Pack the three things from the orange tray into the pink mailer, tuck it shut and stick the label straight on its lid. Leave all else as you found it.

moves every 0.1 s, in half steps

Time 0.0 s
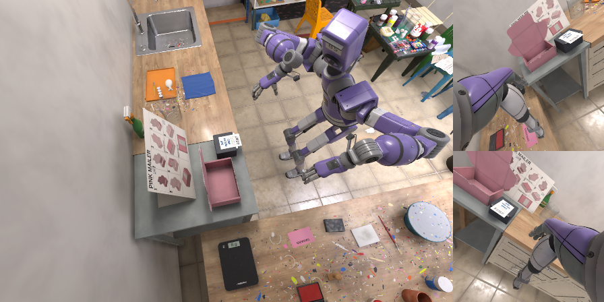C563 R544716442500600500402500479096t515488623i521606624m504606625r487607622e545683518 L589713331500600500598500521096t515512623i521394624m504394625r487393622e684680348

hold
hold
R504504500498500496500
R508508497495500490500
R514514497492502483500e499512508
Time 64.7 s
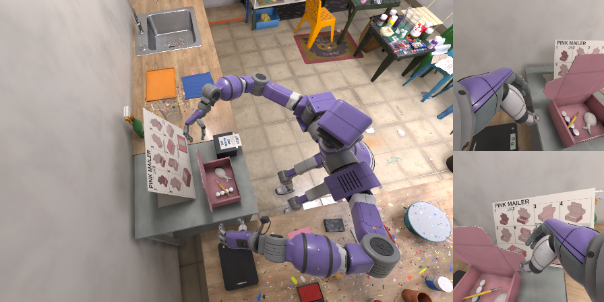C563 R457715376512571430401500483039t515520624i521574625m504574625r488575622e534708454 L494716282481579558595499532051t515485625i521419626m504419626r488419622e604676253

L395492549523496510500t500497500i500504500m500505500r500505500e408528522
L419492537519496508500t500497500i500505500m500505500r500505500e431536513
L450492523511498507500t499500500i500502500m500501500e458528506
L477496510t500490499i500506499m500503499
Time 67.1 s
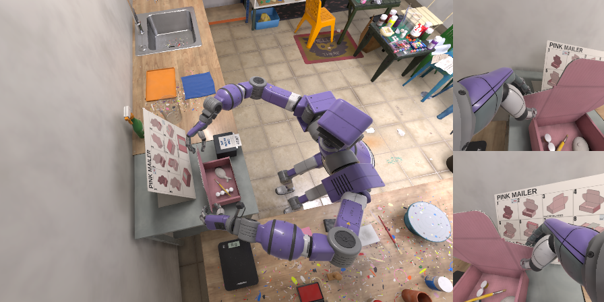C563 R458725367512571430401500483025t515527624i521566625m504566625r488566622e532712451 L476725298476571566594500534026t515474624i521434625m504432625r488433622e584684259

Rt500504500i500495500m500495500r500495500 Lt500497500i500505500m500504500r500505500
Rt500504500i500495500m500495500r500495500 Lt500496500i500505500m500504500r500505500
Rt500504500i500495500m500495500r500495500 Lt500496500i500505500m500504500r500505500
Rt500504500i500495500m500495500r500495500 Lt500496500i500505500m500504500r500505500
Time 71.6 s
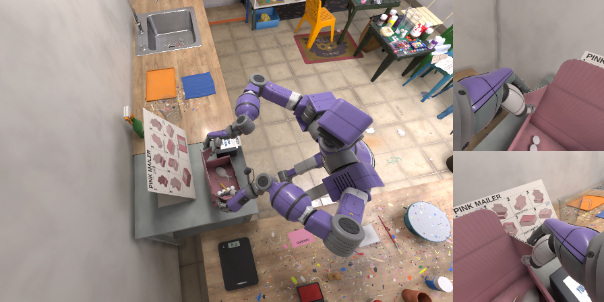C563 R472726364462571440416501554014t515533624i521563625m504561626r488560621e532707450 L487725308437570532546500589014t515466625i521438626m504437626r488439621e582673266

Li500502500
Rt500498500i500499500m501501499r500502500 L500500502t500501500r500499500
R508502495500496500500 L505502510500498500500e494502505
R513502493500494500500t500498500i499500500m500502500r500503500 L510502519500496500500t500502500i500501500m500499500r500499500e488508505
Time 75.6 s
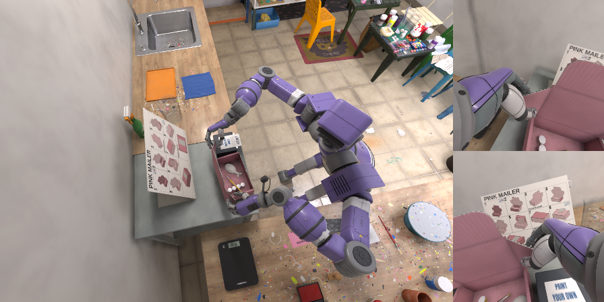C563 R478725372489571430401500515017t515531625i521563626m504561626r488561622e544709466 L499725308448571548568500573023t515474624i521435625m504437625r488436622e594691250

Rt500505500i500494500m500494500r500494500 Lt500497500i500504500m500505500r500505500
Rt500505500i500494500m500494500r500494500 Lt500497500i500504500m500505500r500505500
Rt500505500i500494500m500494500r500494499 Lt500497500i500504500m500505500r500505500
Rt500505500i500494500m500494500r500495499 Lt500497500i500504500m500505500r500505500
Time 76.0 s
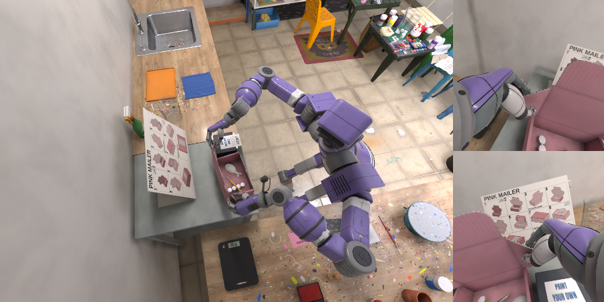C563 R478725372489571430401500515004t515536625i521556626m504554626r487553622e544709466 L499725308448571548568500573014t516471624i521440625m504443626r488443622e594691250

Rt500505500i500494500 Lt499496501i500504501m500505500r500505500
Rt500502499m500498499r500498500 Li500504500m500500499r500505500
Rt501514495i499493497m501495497r500495500 Lt500495500i500506500m500498500r500504500
Rt503526488i498486493m501492495 Lt500494500i500506500
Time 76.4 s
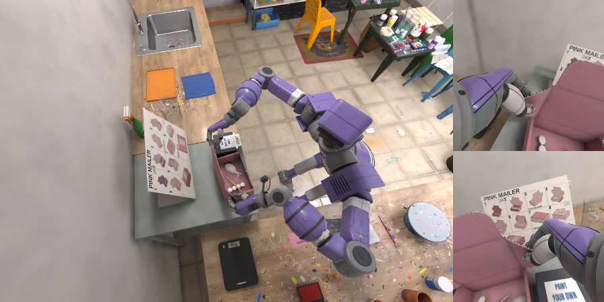C563 R478725372489571430401500515000t515538624i521552626m504551625r487550622e544709466 L499725308448571548568500573006t515466625i521446626m504444625r488448622e594691250

Rt505535482i498482490m501490494r501495498 Lt500494500i500505500r500500499
Rr502494497 Lt500494500r500499500
Ri499482491m501490495 Lt500494498i500506498m500502499r500501500
Rt504533483r501495498 Lt502482492i499514494m500506497r500502499
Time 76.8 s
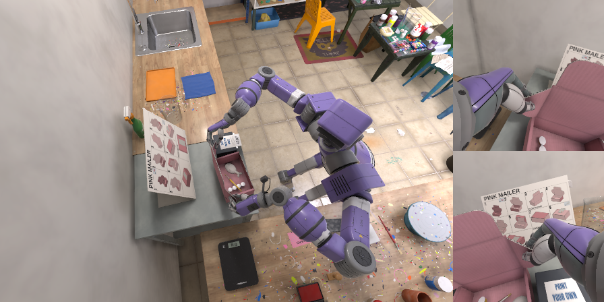C563 R478725372489571430401500515000t516539624i522552625m505551625r488549622e544709466 L499725308448571548568500573001t515462625i521448626m504445625r488448622e594691250

Lt504471485i498521490m500509495r500504498
R502500498500506500500 L500500502500496500500t504467483i497523489m500508496r501505498
R502500496500512500500 L498500502500492500500r501504498
R501500494500516498500 L494498503500488500500
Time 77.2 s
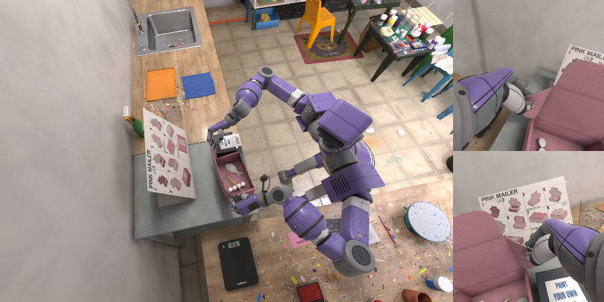C563 R478725371485571431402500521000t516539624i522552625m505550625r488548622e543709465 L499725308446571546565500576000t515461624i521449626m504448623r488449621e594691250

R499500492500518498500 L490500501500486500500
R495500490498520500500 L486500501500484500500
R493500489498522500500 L484502504500484500500
R492500485500524500500 L480502502500482500500
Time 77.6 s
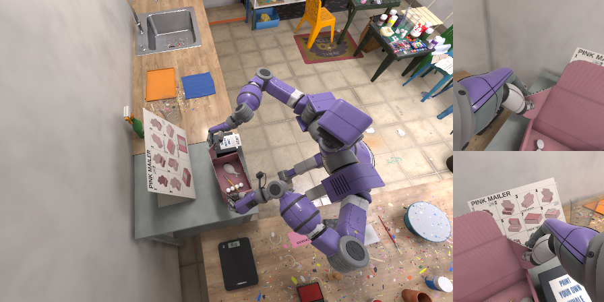C563 R476725370476571434406500535000t516539624i522552625m505550625r488548621e540708462 L496725308441571540556500583000t515460624i521448626m504448623r488449621e589689253

R492500483500526500500 L478502502500482500500
R490500481500526500500e474488463 L478504502500482500500e464498524
R490500481500526500500 L478504504500480500500e463498526
R490500481500526500500 L476504504500480498500
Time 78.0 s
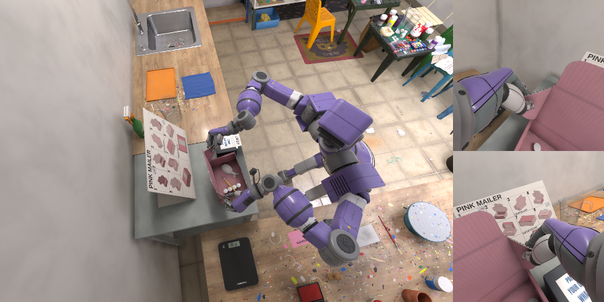C563 R474725367463571440415500552000t517539624i522552625m505550625r488547621e535706455 L492725308436571531544501590000t515460624i521448626m504448623r488449621e582687258

R492502481498524500500 L477504506500482498500
R494500479498524500500 L481502506500482500500e466502526
R496502478500522500500t502533482m500492496 L483502508502482500500t504469484i497524488r500502499e466510524
R498502480500520500500 L487502509502484500500e468508525
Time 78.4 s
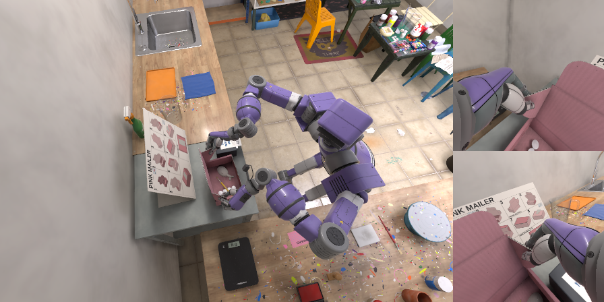C563 R472725364454571447424500566000t517540624i522553626m505550625r488547621e530705446 L488725308433571523532500595000t515460624i522448626m504448623r488449621e576687263

R501502486500518500500 L491500513500486500500e470512523
R505502487500514500500 L495500515500488502500e469538513
R503502488500512500500 L497500508500490500500e470560505
Rt501532483i497479490 L498502502e482544502
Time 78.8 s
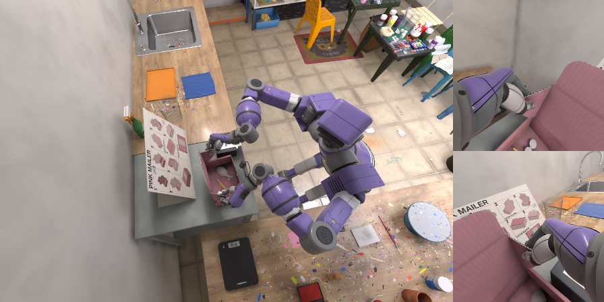C563 R472725363448571452432500573000t517540624i522553626m505550625r488547621e528704440 L487725309432571516523500597000t515460624i522448626m504448623r488449620e570694266

R503502492
hold
hold
hold
R502504496498492498500t500520491i499487494m500495497r500498499 L501502508500508500500t502481492i498516493m501504498r500501500
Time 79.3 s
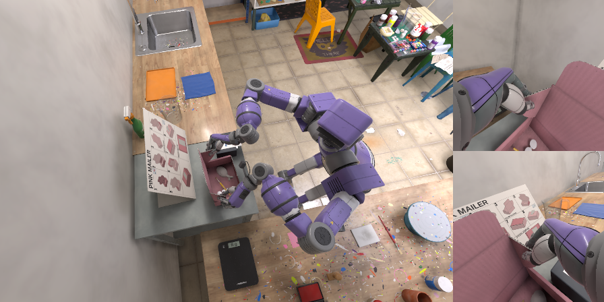C563 R473725363448571452432500574000t517540624i521553626m505551625r488547621e527704439 L487725309432571516523500597000t515460624i522448626m504448623r488449620e570696266

R504506496498486498500t500504499i500498499m500499500r500499500 L501502512500514500500t500497499i500503499m500501500r500501500
R505504493500484500500t500499500i500501500m500501500r500501500 L503502514500516500500t499501500i498500500m500499500r500499500
R507504491500484500500 L504502516502516500500t497499500m499500500r500499500
R509504491500484500500t499499500m500501500r500502500 L504502516502514500500t498499500m500499500r500498500
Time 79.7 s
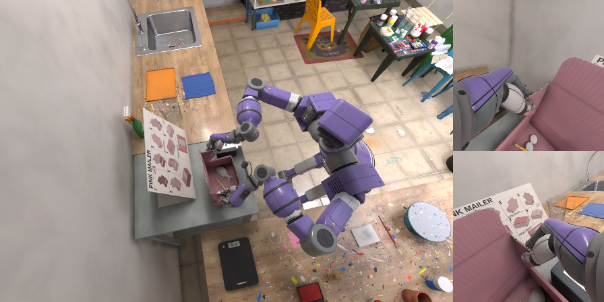C563 R474725362452570448426500568002t517538624i521557626m505552625r488547621e528705442 L488725311433571522531500595001t516462624i523444627m504448623r488449620e571696264

R511504491500486498500t499500500 L506504515500514500500t499499499i499503499
R509504489500488498500t499496500i500503499m500506500r500506500 L506504517500512500500t499504499i500498499m500494500r500494500
R509504487500488498500t499498499i500500498r500507500 L504504518500512500500t499502499i499499498m500496501r500496500
R509502487500488500500t498492499i500504498m500510499r500509500 L502504520500512500500t499507499i499493495m500491501r500492501
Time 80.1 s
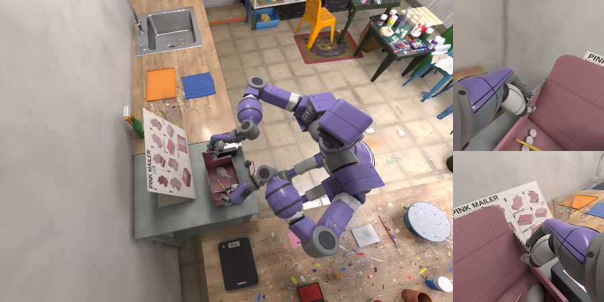C563 R476725360457571444421500562010t517534624i521562626m505557625r488552621e529706444 L489725314435571527538500592010t516466624i522439628m504443624r488444620e572697263

R509502489500488500500t498488499i500507498m499511500r500511500 L502504518500512500500t499512499i499492494m500488501r500490501
R507502491500490500500t499490500i499507498m499508500r500509500 L502502516500510500500t499511500i499486496m500491501r500490501
R506500495500492500500t500497501r500509501 L501500512500508500500t500504501
Rt500501501e502494502 Lt500499501i500496500
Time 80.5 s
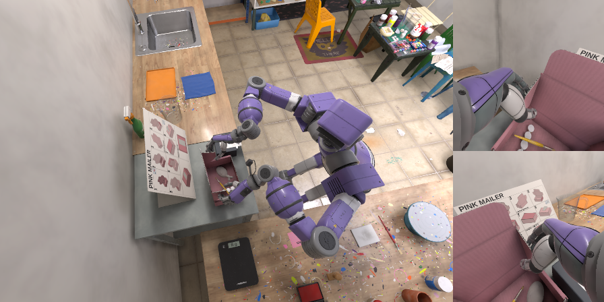C563 R477725359460570441418500557031t515524624i520572624m504567625r488564621e530706446 L490726317436571531544500590033t515477624i520424623m504432625r488433622e573697263

Ri500497500 Lt500497501i500502500r500499500
R500500498i501496500 Li501505501
Rt500501500i501494500 Lt500499500i501506501
Ri501494500 Li501507502
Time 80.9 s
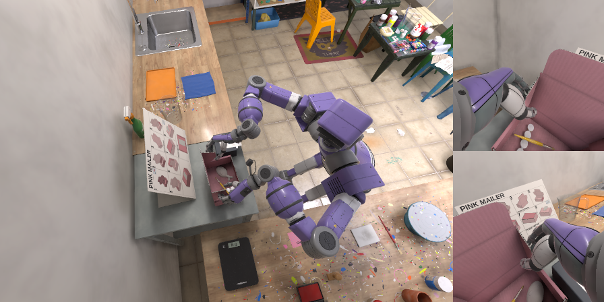C563 R477725359460571441417500556029t515526625i521572625m504567625r488567622e530705446 L490726317437571532545500589030t515474625i521425624m504432625r488432622e573697262

Ri500493500 Li500508501
Ri500493500 Li500508501
Ri500493500 L498502502i500508500
Li500507499
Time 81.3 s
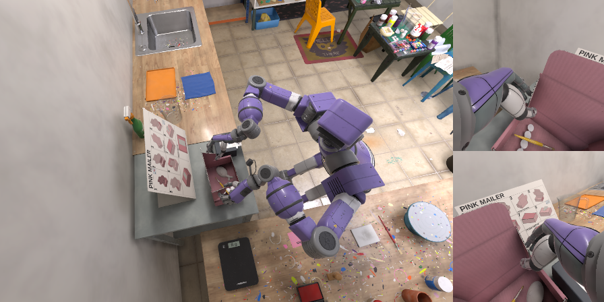C563 R477725359460571441417500556027t515526625i521569626m504567625r488567622e530705446 L490725317436571531545500589028t515474624i521430626m504433625r488432622e573697262

Ri500494499 Li500507499
hold
Li500507499
Li500506498
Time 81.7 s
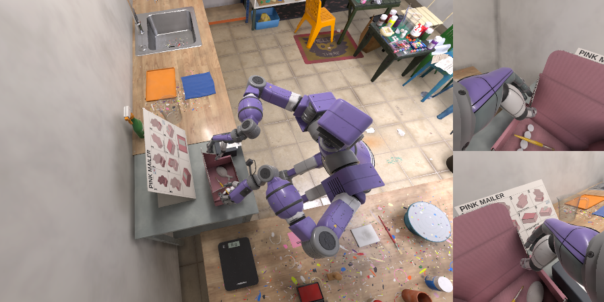C563 R477725359460571441417500556026t515526625i521567626m504567625r488567622e530705446 L490726317436571531545500590026t515474624i521432626m504433625r488432622e573697262

R502502496500498500500 L498502504500504500500i500506498
R503502492500496500500 L499500506
L499500506500504500500
R500502498500496500500t500499500i500497499m500502500r500502500 L500500504t500501500i500504499m500499500r500498500
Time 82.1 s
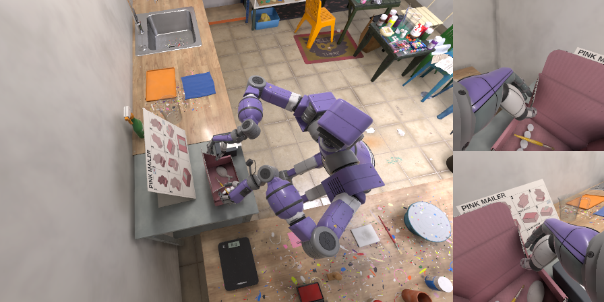C563 R477725358461571441417500555027t515526625i521568626m504567625r488567622e530705446 L490726317437571532546500589027t515474624i521432625m504433625r488432622e573697262

R494502517500494500500i500497498 L505502487500500500500
R490502535500492498500t500498499i501498498m500502500r500503500 L513502468500496500500t500503500i500502499m500497500r500497500e520508480
R495488547t500495500i501503499m500504500r500505500 L522488458t500505500i500497499m500495500r500496500e531506473
R503472552500498500500t500497500m500502500r500502500 L532472456t500502500i501498500m500498500r500498500
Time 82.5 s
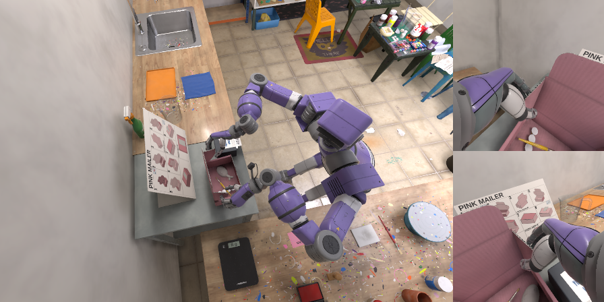C563 R476725364464571439415501552030t515524624i522567624m504570625r488571622e533706452 L492725312436571531544500590031t515477624i521433624m504429625r487429622e577698259

R515460551t500494500i500508501m500506500r500505500 L542458463500498500500t500505500i500492501m500495500r500495500
R523458548i499507501m500504500 L545454473i500493501
R517472530 L531470487
L512488497i500497500
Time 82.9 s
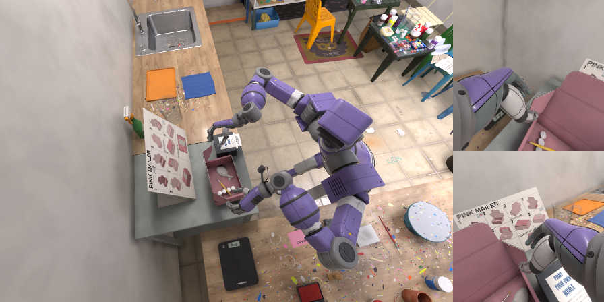C563 R480717373463571439415500552042t515518624i521575625m504575625r488576622e538705459 L500717307436570531544500590042t515482624i521425625m504425625r487424622e584695254

Li500499500
hold
R500500500500498500500 L504500496500504498500
R492496501500486500500e509496509 L522500478500518498500
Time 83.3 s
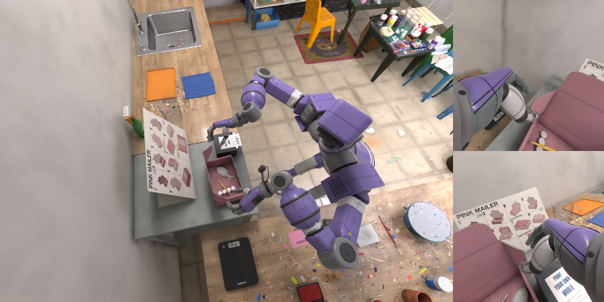C563 R479717373464571439414500551043t515518624i521575625m504576625r488576622e538705459 L500717306437571531545500590043t515482624i521424625m504424625r487424622e585695254

R482494502502470500500 L544500457500532498500
R474490501502456500500 L560500441498546498500
R468492501504448500500 L566502435498552498500e639548447
R460490504502444500500 L560500437498550500500e627546465
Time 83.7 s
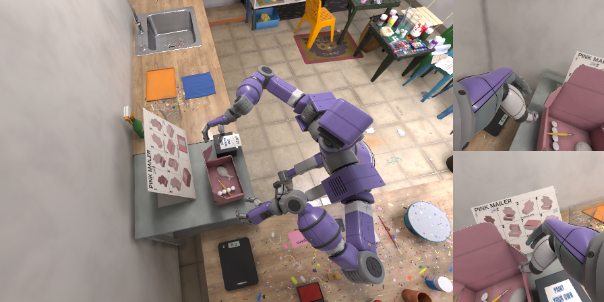C563 R475716373482572433403500526043t515518624i521575625m504576625r488576622e541705463 L512717296449572547568500573043t515482624i521424625m504424625r487424622e608701243

R460490502502444500500 L547500447500540500500e595530484
R460490502502442500500 L527498467500524500500e555518492
R462492500502442500500
R464492500502444502500
